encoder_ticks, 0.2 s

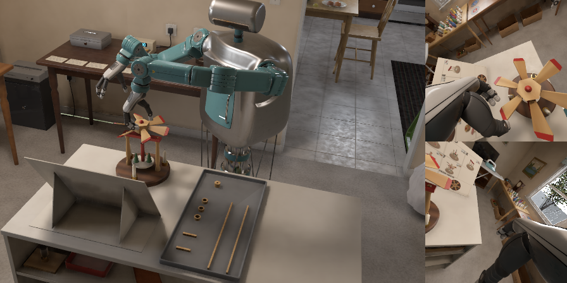R joints 41 44 -16 121 43 -101 33, 485 -296 230, 0 0 -100, 100 0 0, 96, tips 15 -12 123, 21 106 124, 4 106 125. L joints 114 15 -103 71 102 -81 36, 526 74 281, -42 17 -89, -85 27 45, 44, tips 15 -17 124, 21 -77 125, 4 -76 125. Torso joints 355. Base. Camera 1205 1465 1157, -50 -69 -53, -83 56 6
2519,2548,1865,3428,2532,893,2421,96,15,-12,123,21,106,124,4,106,125,3340,2222,872,2860,3211,1128,2457,44,15,-17,124,21,-77,125,4,-76,125,355,0,0,2048

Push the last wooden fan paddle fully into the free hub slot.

2519,2548,1866,3429,2533,894,2420,96,15,-12,123,21,106,124,4,106,125,3401,2375,876,3119,3139,1194,2577,45,15,-17,124,21,-77,125,4,-76,125,355,0,0,2048
